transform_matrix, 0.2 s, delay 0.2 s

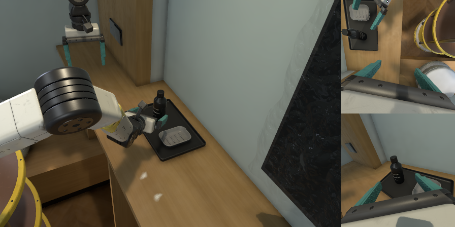R 755 60 121, 66 61 -43, 68 -73 0, 110. L 578 259 282, 0 0 -100, -98 19 0, 110. Camera 379 -696 849, 40 65 -65, 88 -47 7
right matrix: 0.312 0.679 0.665 0.755 0.289 -0.734 0.614 0.060 0.905 0.001 -0.425 0.121; gripper: 0.110
left matrix: -0.186 -0.983 0.003 0.578 -0.983 0.186 0.000 0.259 -0.001 -0.003 -1.000 0.282; gripper: 0.110

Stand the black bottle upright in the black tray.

right matrix: 0.310 0.682 0.663 0.715 0.287 -0.731 0.618 0.017 0.906 -0.001 -0.423 0.164
left matrix: -0.186 -0.983 0.004 0.578 -0.983 0.186 0.002 0.259 -0.002 -0.003 -1.000 0.282
